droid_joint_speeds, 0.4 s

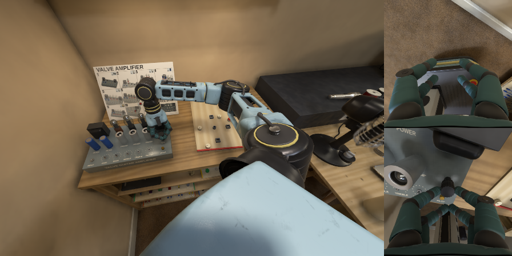R joints 66 51 -68 99 86 -100 157, 444 -220 925, -20 7 -98, -35 -94 0, 22, tips 19 -20 131, 19 19 131, -19 7 127, -19 -5 127. L joints -1 30 -87 42 -152 13 50, 51 316 418, -10 0 -99, 98 -17 -10, 40, tips 19 28 131, 19 -28 131, -19 -28 131, -19 27 131. Torso joints 702. Base. Head -47 50. Camera 105 -56 1398, 44 -47 -77, -73 -68 0

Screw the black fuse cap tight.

[0.18, -0.10, -0.24, 0.02, -0.25, -0.18, -1.96, 0.69, 0.000, -0.015, 0.001, 0.000, 0.014, 0.000, 0.000, 0.031, 0.008, 0.000, -0.042, 0.008, 0.01, -0.02, -0.02, -0.04, 0.04, -0.02, -0.02, 0.64, 0.000, 0.000, 0.000, 0.000, 0.000, 0.000, 0.000, 0.000, 0.000, 0.000, 0.000, 0.000, 0.003, 0.000, 0.000, 0.000, 0.00, 0.00]
